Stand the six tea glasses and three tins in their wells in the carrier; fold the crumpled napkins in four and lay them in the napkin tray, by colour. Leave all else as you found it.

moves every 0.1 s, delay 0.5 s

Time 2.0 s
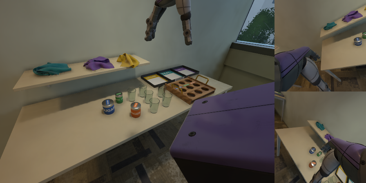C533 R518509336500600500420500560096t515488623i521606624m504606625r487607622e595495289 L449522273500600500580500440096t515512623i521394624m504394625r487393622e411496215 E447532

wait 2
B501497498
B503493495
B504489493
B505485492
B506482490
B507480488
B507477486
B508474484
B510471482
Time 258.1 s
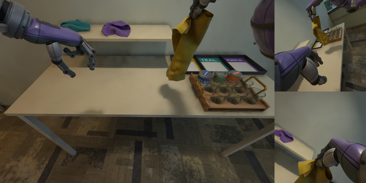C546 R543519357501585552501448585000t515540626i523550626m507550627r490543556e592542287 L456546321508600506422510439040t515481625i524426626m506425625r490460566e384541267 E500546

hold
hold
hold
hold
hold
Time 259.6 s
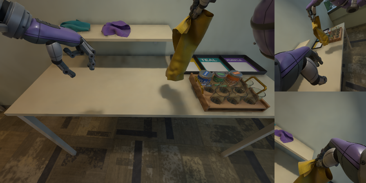C546 R543519357501585552501448585000t515540626i523550626m507550627r490543556e592542287 L456546321508600506422510439040t515481625i524426626m506425625r490460566e384541267 E500546

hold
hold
R496503505500499500500 L500502500501500499500
R492506510 L501504499502499498500t500501500i500499500m500499500
R488510514500498500500 L500505499502499497500
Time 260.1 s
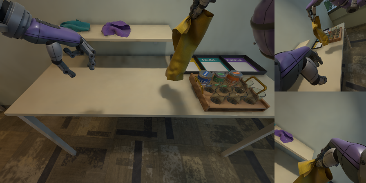C546 R543519357501585552501448585000t515540626i523550626m507550627r490543556e592542287 L456546321508600506422510439040t515481625i524426626m506425625r490460566e384541267 E500546

R486511517500497500500 L500505499502499497500t500502500i500499500
R485512520500497500500 L501507498503498496500t500501500i500499500m500499500
R484512520501497500500 L501509498504498496500t500502500i500498500m500499500
R483513520501497500500 L500510499504498495500m500499500
R483513520500497500500 L501510498504498495500t500502500i500498500m500498500
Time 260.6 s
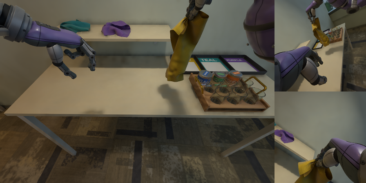C546 R540521361500585552499448585000t515540626i523550626m507550627r490543556e589544288 L457547321510599508422513438041t515481624i524425626m506425625r490460566e383542264 E500546

R484513520500497500500 L501510497505498495500
R484513520501497500500 L501510498505498494500t500502500m500498500
R484513520501497501500 L501510498504498494500i500499500
R484514520500497501500 L501510498505498494500t500502500i500498500m500499500
R484513520500497500500 L501511498505498495500m500499500
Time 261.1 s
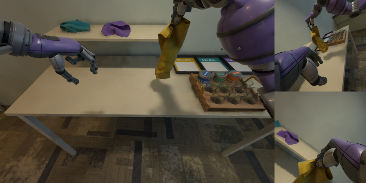C546 R532528371497586552495448585000t515540626i523550626m507550627r490543556e584546291 L457552321517597515426522437045t515483624i524423626m506423625r490460566e380544258 E500546

R483513520501497500500 L502512497505498495500m500499500
R484512520501497500500 L503514497505498495500
R484513520500497500500 L503515497505498495500t500501500i500499500m500499500
R484514519500497500500 L503517496505498495500m500499500
R483516517501497500500 L503517496505498495500t500502500i500498500m500498500
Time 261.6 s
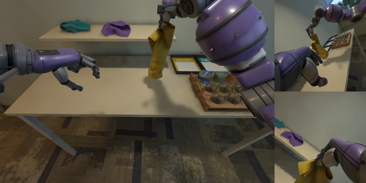C546 R523535382494586551490448585000t515540626i523550626m507550627r490543556e576548294 L458557320526593524431536437049t515485624i524421626m507421625r490460566e376543247 E500546

R484519514501497500500e489502502 L504517496505498495500
R485522511500497500500 L504516496505498495500
R486523506500497500500 L503516496506499495500i500499500
R486525501501497500500 L504516495506499495500t501502500i500499500m500499500
R489524493503499501500 L504516495505498495500
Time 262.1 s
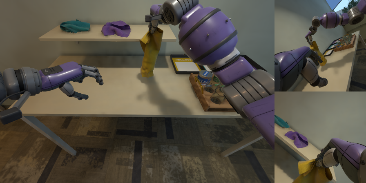C546 R514542393491586551485448584000t515540626i523550626m507550627r490543556e567549298 L460565318533588534438548438052t514487624i524420626m507420625r490460566e373540239 E500546

R493523486504501501500 L504516496505498495500i500499500m500498500
R496521480504501501500 L503516496506498496500t500501500i500499500
R497518478504501501500 L503516496505498496500t500501500i500498500
R497518477504501501500 L503517496505498495500
R497518477504502501500 L503517497506498495500t500502500m500499500
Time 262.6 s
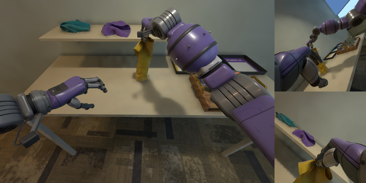C546 R506555397489585551480447583000t515540626i523550626m507550627r490543556e561552298 L463574316540580544444560442056t515489625i524418626m507418625r490460566e373542234 E500546

R497519477504502501500 L503517496505498496500i500499500
R498519477505501501500e508521483 L504516496505498496500i500499500m500498500
R499520477505501501500 L504517497505498495500i500499500
R498520478505502501500 L505517497505499495500t500501500i500498500
R498520478506502501500 L504517497505499495500i500499500
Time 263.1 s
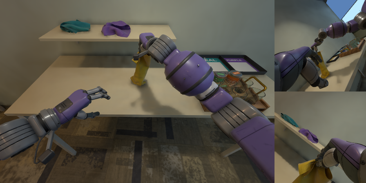C546 R503566386488580558483441579000t515540626i523550626m507550627r490543556e565566291 L465582314546571553453570447059t515490625i524416626m507416625r490460566e377559225 E500546

R498521478507502501500 L503517497505498495500t500502500i500499500m500499500
R499522478507502501500 L504517497505498495500t500501500
R499521478506502501500 L505516498506499496500
R499522479506502500500e501518475 L505516499506499496500
R499522479507502500500e501516475 L504516499505499495500
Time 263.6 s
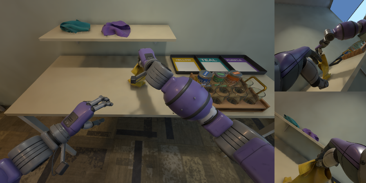C546 R502576373489574566487433573000t515540626i523550625m507550627r490543556e568579281 L467591313550562561461579453063t515492625i524414626m507414625r490460566e386573216 E500546

R500522478507502501500 L504517499505499495500
R500521478507502501500 L504517499506499496500
R499522478507502501500 L505517500506499496500
R499521479507502501500 L505516501506499496500
R499522479507502501500 L504517501506499496500
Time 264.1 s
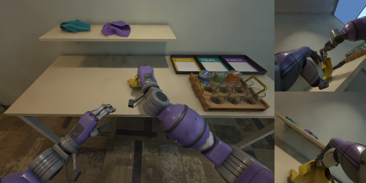C546 R502588360490564576491423563000t515540626i523550625m507550627r490543556e568592264 L469600312554549569470587461064t515493625i524414626m507414625r490460566e399585208 E500546

R500521479507502501500e499507479 L504517500505499496500
R501521479509501501500e502505483 L504516501505499496500
R501521479512501501500e502504485 L504515501505499496500
R500522478514501501500e500502489 L504514500504499496500
R499522478514500501500 L504512500504500497500e516508504
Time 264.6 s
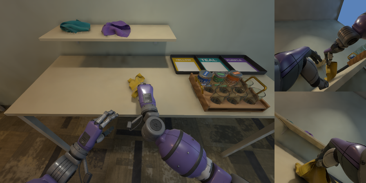C546 R502599349492553584495415553000t515540626i523549625m507550627r490543556e566600248 L472609312556536575478593471064t515493625i524414626m507414625r490460566e408593208 E500546

R499521479514500501500 L503511501504500498500e514507504
R500520478514500501500 L503511501503499498500e511506505
R499518480512500501500 L503509500503499497500
R499516483509500501500 L503508500
R500512487506500500500 L502507500502500498500
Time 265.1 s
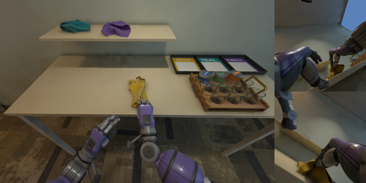C546 R502610337493534594497406534000t515540626i523549625m507550627r490543556e567602241 L474616312557525578486597480064t515493625i524414626m507414625r490460566e417598210 E500546

R500509490504500500500 L501505500502500499500
R500505495502500500500 L501503500
R500501498501500500500 L501501500500500500500
hold
hold
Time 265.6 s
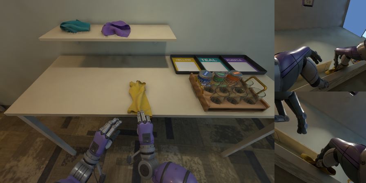C546 R502618327492514599499401514000t515540626i523549625m507550627r490543556e563603240 L476621313557518580490598485064t515493625i524414626m507414625r490460566e423601213 E500546

R501497499500499500500
R502494496500497500500
R503491493500495500500
R503490492500493500500
R505491489500492500500
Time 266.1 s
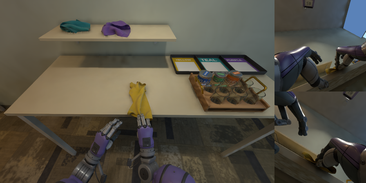C546 R502620326492512599499401512000t515540626i523549625m507550627r490543556e562603240 L476622313557517580490599486064t515493625i524414626m507414625r490460566e423601214 E500546

R505494487500492500500
R504497488500494500500
R504499490500495500500
R503500492501496500500
R502500494501496500500
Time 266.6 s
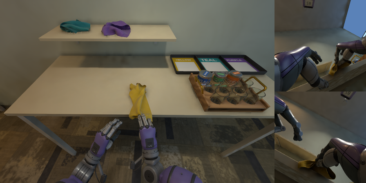C546 R503616323483512598498401512000t515540626i523549625m507550627r490543556e568602239 L476622313557517580490599486064t515493625i524414626m507414625r490460566e423601214 E500546

R501500497
R500500499
hold
hold
L501500501t500501500i500499500m500499500
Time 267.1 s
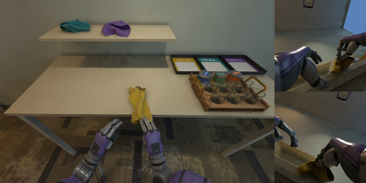C546 R504614316473512595496401511000t515540626i523549625m507550627r490543556e577599237 L476622313557517580490599486064t515493625i524414626m507414625r490460566e423601214 E500546

L503500501501501499500
L505500501i500499500m500499500
L506499502501501500500t500501500i500499500
L506499502501502500500
L505500501
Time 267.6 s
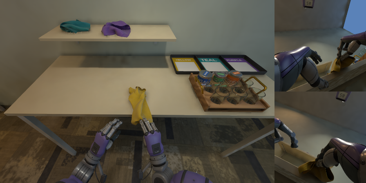C546 R504614316472512595496401511000t515540626i523549625m507550627r490543556e578599237 L476622313557517580490599486065t515493625i524414626m507413625r490460566e423601214 E500546

L505500501500501499500t500501500i500499500m500499500
L505499501500501499500
L505499501501502499500
L505499502
L505499502501502500500
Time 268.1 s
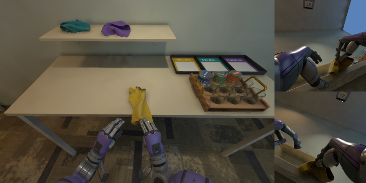C546 R504614316472512595496401511000t515540626i523549625m507550627r490543556e578599237 L479621313559515579491599488067t515494625i524412626m507413625r490460566e425602216 E500546

L505499501t500502500i500499500m500498500
L505499501501501499500
L506499501501501499500t500501500
L506500501500502499500
L505500501t500501500i500499500
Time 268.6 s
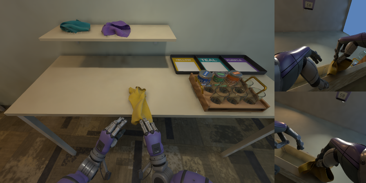C546 R504614316472512595496401511000t515540626i523549625m507550627r490543556e578599237 L482621314562513578492599489068t515495625i524412626m507412625r490460566e426602218 E500546

L505500501501501500500
L505499501501501500500
L505499502501502499500
L505499502
L505499501t500501500i500499500m499499500
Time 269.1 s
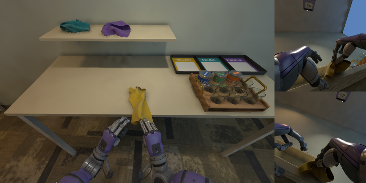C546 R504614316472512595496401511000t515540626i523549625m507550627r490543556e578599237 L485620315564512576493599490071t515496625i524411626m507410625r490460566e427603220 E500546

L505499501500501500500
L506499501501502499500m500499500
L506500501501502499500
L505499501t500501500i500499500
L505499502501501500500
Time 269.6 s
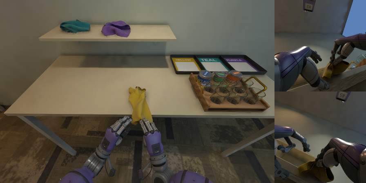C546 R504614316472512595496401511000t515540626i523549625m507550627r490543556e578599237 L488620315565510575494599492072t515497625i524410626m507410625r490460566e428603222 E500546

L505499502501502500500
L505500502
L505500502500501499500
L505499502
L505499503
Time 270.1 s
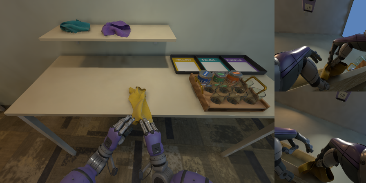C546 R504614316472512595496401511000t515540626i523549625m507550627r490543556e578599237 L491619316567509573495600493074t515498625i524409626m506409625r490460566e429604224 E500546

L504500504
L504500504
L504500504
L504499504
L504499504
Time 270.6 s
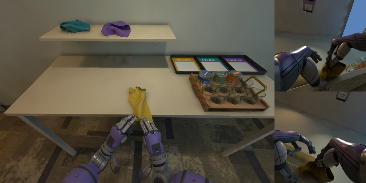C546 R504614316472512595496401511000t515540626i523549625m507550627r490543556e578599237 L493619317569507572495600494074t515498625i524408626m507409625r490460566e431604226 E500546

L504500504
L504500504
L504499504t500497500i499502500m500502501
L504498503t500496500m500503500r500500499
L503496503t500501500i500499500m500501500
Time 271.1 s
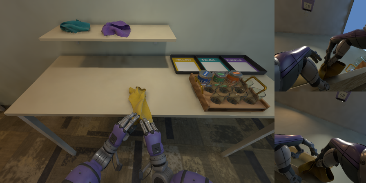C546 R504614316472512595496401511000t515540626i523549625m507550627r490543556e578599237 L496619319569507572495600494074t515498625i524408626m507409625r490460566e433605229 E500546

L502495502t500499500i500501500m500501500
L500496501t500489500i500505500m500505500r500500499
L498497499t500497500i500503500m500504500r500500501
L496497497t500497500i500504500m500504500r500500501
L496497497t500498500i500501500m500502500
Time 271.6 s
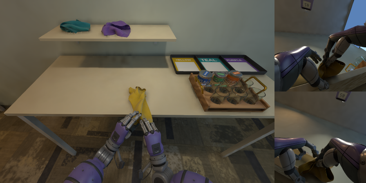C546 R504614316472512595496401511000t515540626i523549625m507550627r490543556e578599237 L498618321569507572495600494070t515496625i523410626m506411625r490460566e434605230 E500546

L496497497t501488499i500505500m500506499r500500498
L496497497t500498500m500505500r500500499
L496498497t500498500i500504500m500504500r500500501
L496498497i500504500r500500501
L495498497t500492499m500503500r500500499
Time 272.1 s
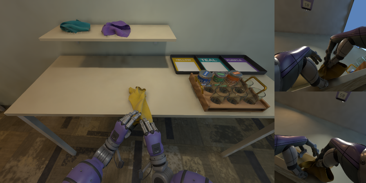C546 R504614316472512595496401511000t515540626i523549625m507550627r490543556e578599237 L497616321569507572495600494061t515491625i524414626m506416625r490460566e433605229 E500546

L495498497t500498500i500503500m500503500r499500500
L495498497t500498500i500502500m500502500r500500501
L496498498t500501500i500501500r500500501
L496498498t500497500i500506500m500504500
L496498498t500496500i500503500m500502500
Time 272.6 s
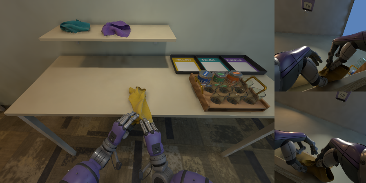C546 R504614316472512595496401511000t515540626i523549625m507550627r490543556e578599237 L495615319569507572495600494047t515484624i523421626m506422625r490460566e431604227 E500546

Lt501484497i500508498m500507498r500500497
Lt500499500i500502500m500501500r500500499
Lr500500501
hold
Lr500500501
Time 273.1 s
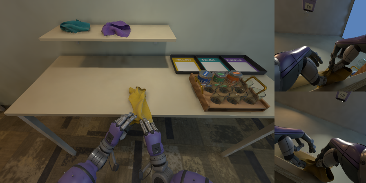C546 R504614316472512595496401511000t515540626i523549625m507550627r490543556e578599237 L492614318569507572495600494039t515480624i523426626m506427625r490460566e428604225 E500546

hold
L500501500t500495500i500506500m500504500
L499503500
L499504500t500495500i500506500m500505500
L499503500t500496500i500506500m500504500
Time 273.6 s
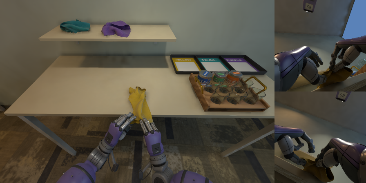C546 R504614316472512595496401511000t515540626i523549625m507550627r490543556e578599237 L492613318569507572495600494036t515478624i524428626m506428625r490460566e428604225 E500546

L500503500t500496500i500506500m500504500
Lt500496500i500506499m500505500
Lt500496500i500506499m500505500
Lt500496500i500506500m500505500
Lt500496500m500505500
